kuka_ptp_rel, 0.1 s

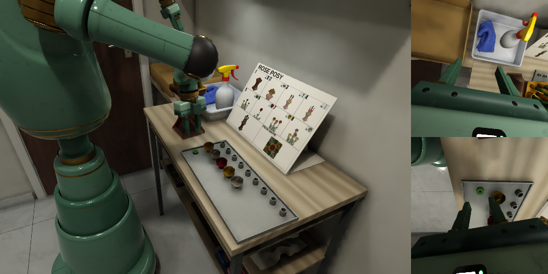R joints 71 33 -107 100 89 -91 5, 387 -181 898, 0 -17 -99, 99 13 -2, 38. L joints 84 48 -75 94 101 -98 69, 566 261 1162, 38 -4 -93, -12 -99 0, 70. Torso joints 458. Base. Camera -7 -906 1393, 45 72 -53, 85 -52 1

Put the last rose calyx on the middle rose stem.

R: PTP_REL {A1 -1.32, A2 -0.52, A3 -0.16, A4 -2.15, A5 -1.41, A6 1.44, A7 -3.23}
